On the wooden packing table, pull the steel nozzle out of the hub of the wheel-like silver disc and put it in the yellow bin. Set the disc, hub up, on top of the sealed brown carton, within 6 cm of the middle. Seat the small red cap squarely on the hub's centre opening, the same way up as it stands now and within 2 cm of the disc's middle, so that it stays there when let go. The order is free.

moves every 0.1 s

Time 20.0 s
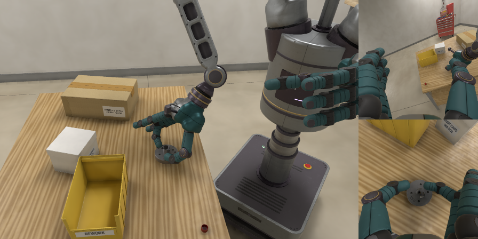C537 R486682439446579472442489581042t500460713i537653717m500530710r463649720e499520516 L567582388402518493500536593202t500620732i537383734m500383734r463383734e685462419

Rt500503495i500512490r500507495
Ri500511491m500502500r500515488
Ri500504496
Ri500501499r500511490
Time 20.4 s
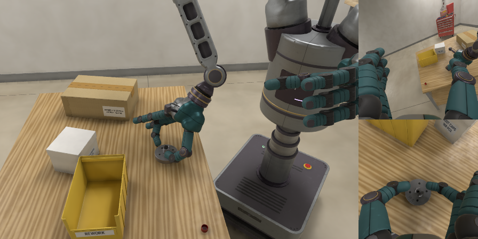C537 R486682440446579472442489581044t500462708i537664707m500535710r463659711e498520516 L567582388402518493500536593202t500620732i537383734m500383734r463383734e685462419

R501498502500502500500i500500499m500499500r500505495
R504500506500509500500t500501499i500504496r500503497
R507502509500516500500r500506494
R508504510500519500500t500501500r500506494e504518481
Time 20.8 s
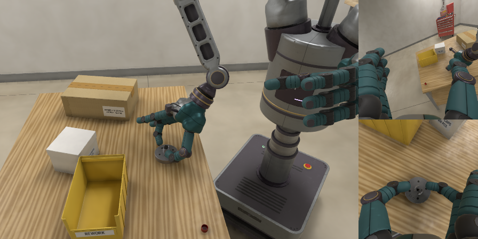C537 R487683442443580479452489587043t500463708i537660710m500534710r463660710e499522513 L567582388402518493500536593202t500620732i537383734m500383734r463383734e685462419

R507505508501517501500t500504500i500504496m500497500r500504496e504519481
R504507505501510501500t500505500m500496500
R502506502m500496500
R500503502t500504500m500496500
